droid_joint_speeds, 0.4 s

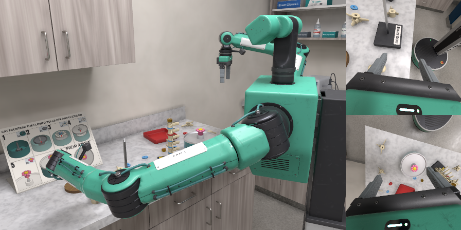R joints 25 112 -2 114 118 -102 22, 370 -503 417, 0 0 -100, 0 100 0, 110. L joints 69 40 -74 65 123 -87 86, 654 220 115, -31 -68 -67, -91 41 0, 78. Torso joints 757. Base. Camera -6 1039 679, 39 -88 -28, -92 -40 -3

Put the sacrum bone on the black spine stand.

[0.06, 0.00, -0.03, 0.02, 0.01, -0.01, 0.01, 0.00, 0.00, 0.03, 0.00, 0.04, 0.00, 0.01, 0.01, 0.29, 0.000, 0.198, -0.141, 0.155]
